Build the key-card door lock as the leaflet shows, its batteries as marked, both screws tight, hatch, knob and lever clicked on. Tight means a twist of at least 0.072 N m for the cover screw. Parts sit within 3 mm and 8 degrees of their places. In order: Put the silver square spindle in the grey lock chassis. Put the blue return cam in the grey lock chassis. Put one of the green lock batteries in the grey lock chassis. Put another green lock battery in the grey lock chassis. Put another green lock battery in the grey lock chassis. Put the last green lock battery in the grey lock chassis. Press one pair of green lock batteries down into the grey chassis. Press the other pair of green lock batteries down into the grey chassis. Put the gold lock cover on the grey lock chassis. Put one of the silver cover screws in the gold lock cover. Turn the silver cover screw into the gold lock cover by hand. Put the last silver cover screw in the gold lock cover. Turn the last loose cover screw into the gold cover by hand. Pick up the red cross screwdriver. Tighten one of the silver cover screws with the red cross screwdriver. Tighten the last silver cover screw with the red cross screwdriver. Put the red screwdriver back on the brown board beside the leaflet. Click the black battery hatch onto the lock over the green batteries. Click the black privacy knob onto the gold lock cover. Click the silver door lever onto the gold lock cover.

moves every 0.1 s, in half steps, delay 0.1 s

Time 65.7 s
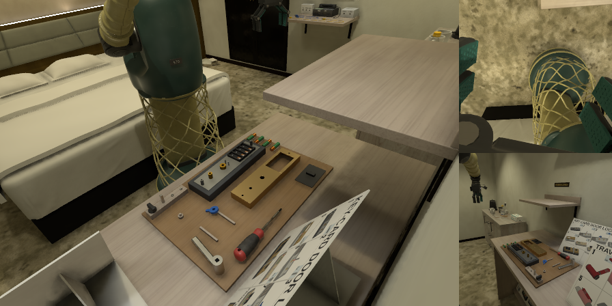C537 R536567541500600500410500457112e433495482

hold
B505500500
B517500500
B531500500
B543500500
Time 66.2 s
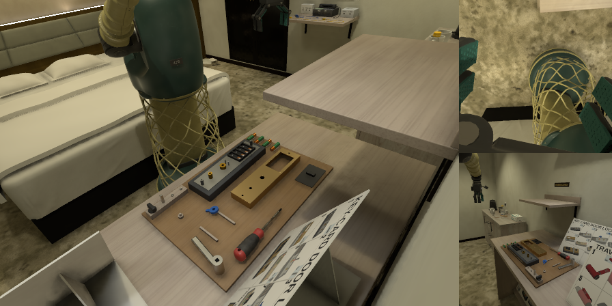C537 R539567535500600500410500457112e436495475

B550500500
B551500501
B546500501
B536500500
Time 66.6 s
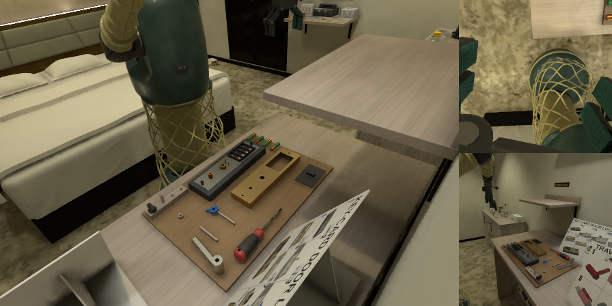C537 R548567515500600500410500457112e445495456

B522500500
hold
hold
hold
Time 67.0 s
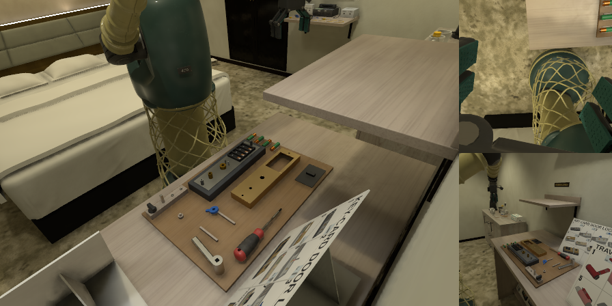C537 R550567511500600500410500457112e447495451

hold
hold
hold
hold
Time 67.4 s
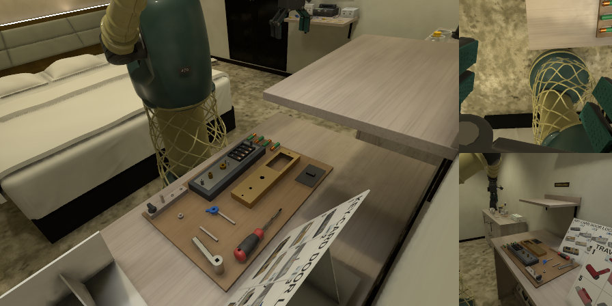C537 R550567511500600500410500457112e447495451

hold
hold
R478508477499500496495
R458516453498500493487
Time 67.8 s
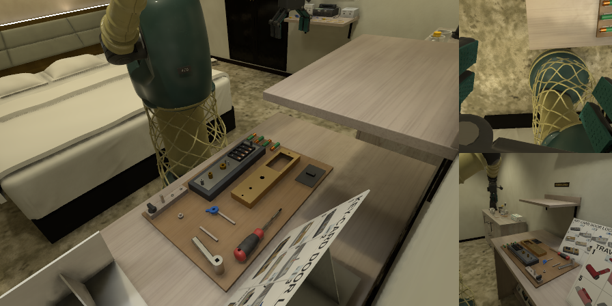C537 R549568509501600499410501457110e445495449

R438524431500500489500
R429528419500500487490
R425530413500500487500
R420530409500500487489e383516436
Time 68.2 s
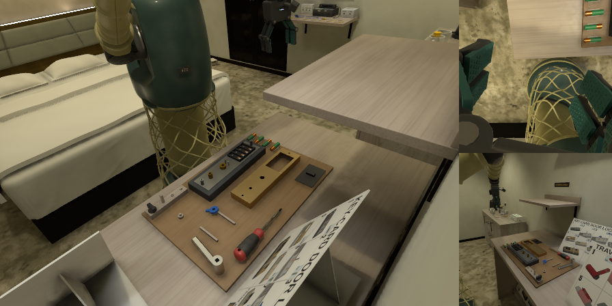C537 R534574492510599499410509457090e425498435

R417532406498500487500
R415532405498500487489
R417534406498500487500
R420534405498500487490
